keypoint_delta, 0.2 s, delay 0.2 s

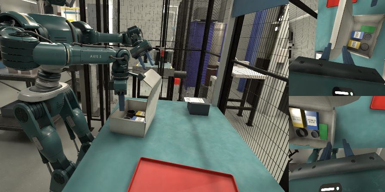R -80 288 673, 5 100 7, 8 6 -99, 35. L 26 150 901, 41 76 -51, -81 56 17, 35. Base. Camera 442, 2 34 94, 100 -5 0

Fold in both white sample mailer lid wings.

R510472466490498510521501517 L554490555440517522455547524 B500500500
